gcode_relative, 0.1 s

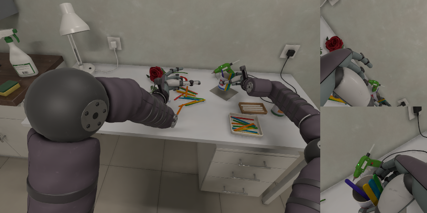R 902 -263 90, 56 63 -55, 74 -67 -1, 56, tips 15 4 140, 20 75 141, 4 76 141, -12 75 136, -27 71 121. L 674 -39 251, 50 -86 6, -86 -50 10, 82, tips 15 24 137, 15 -110 140, 7 -35 80, -9 -32 70, -22 -32 62. Camera 56 8 649, 72 8 -68, 11 -99 0

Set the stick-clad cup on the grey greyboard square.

T1 G91 G1 X2.4 Y-2.3 Z-9.1 A-0.2 B0.3 C-0.5 S41.4
T2 G91 G1 X0.0 Y0.1 Z0.0 A0.0 B0.0 C0.0 S81.4
